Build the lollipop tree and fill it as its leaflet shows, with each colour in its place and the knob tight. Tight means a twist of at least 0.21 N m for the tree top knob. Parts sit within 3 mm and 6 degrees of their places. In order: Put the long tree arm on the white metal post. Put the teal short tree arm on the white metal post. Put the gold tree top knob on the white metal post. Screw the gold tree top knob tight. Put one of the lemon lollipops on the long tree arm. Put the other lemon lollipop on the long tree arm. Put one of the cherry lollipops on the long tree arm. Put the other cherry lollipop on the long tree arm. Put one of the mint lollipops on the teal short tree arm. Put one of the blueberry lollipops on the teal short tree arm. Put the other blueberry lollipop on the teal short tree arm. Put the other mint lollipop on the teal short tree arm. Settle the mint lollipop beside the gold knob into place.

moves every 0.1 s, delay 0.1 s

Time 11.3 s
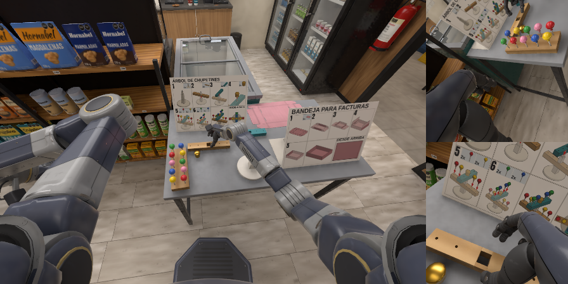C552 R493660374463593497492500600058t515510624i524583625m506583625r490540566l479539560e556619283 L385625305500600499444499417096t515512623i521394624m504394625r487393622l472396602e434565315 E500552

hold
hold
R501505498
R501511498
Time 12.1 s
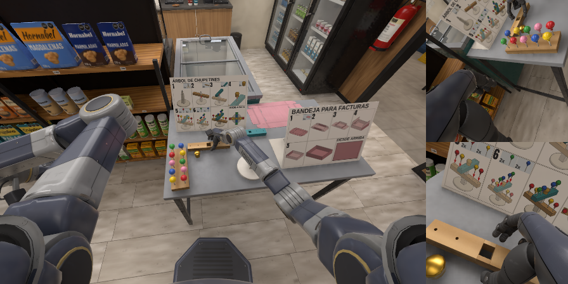C552 R493667374463593497491500600058t515510624i524583625m506583625r490540566l479539560e555620281 L385625305500600499444499417096t515512623i521394624m504394625r487393622l472396602e434565315 E500552

R502507499
R501502499
hold
hold
Rt500505500i500496500m500496500
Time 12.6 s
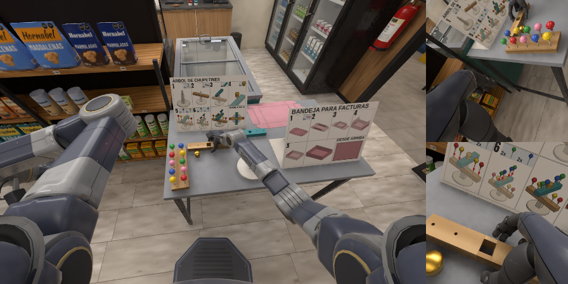C552 R493670374463593497491500600058t515510624i524583625m506583625r490540566l479539560e555620281 L385625305500600499444499417096t515512623i521394624m504394625r487393622l472396602e434565315 E500552

Ri500495500m500495500
Rt500505500i500495500m500495500
Rt500504500i500495500m500495500
Rt500504500i500495500m500495500
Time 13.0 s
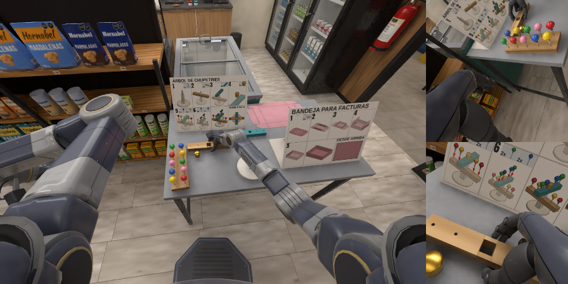C552 R493670374463593497491500600048t515515624i524578625m506578625r490540566l479539560e555620281 L385625305500600499444499417096t515512623i521394624m504394625r487393622l472396602e434565315 E500552

Rt500504500i500495500m500495500
Rt500504500i500495500m500495500
Rt500504500i500495500m500495500
Rt500504500i500495500m500495500
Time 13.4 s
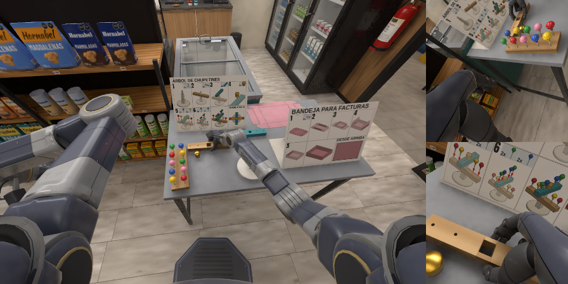C552 R493670374463593497491500600037t515520625i524572625m506572625r490540566l479539560e555620281 L385625305500600499444499417096t515512623i521394624m504394625r487393622l472396602e434565315 E500552

Rt500501500i500499500m500499500
Rt500509498i499497499m500497498r500500499l500500499
Rt501517496i499493498m500493497r500500497l500500497
R500498499t502522494i499490497m500490496l501500497
R500493499r500500497
R501486499500500500500t502521495i499489498m499489497r500500497l501501498
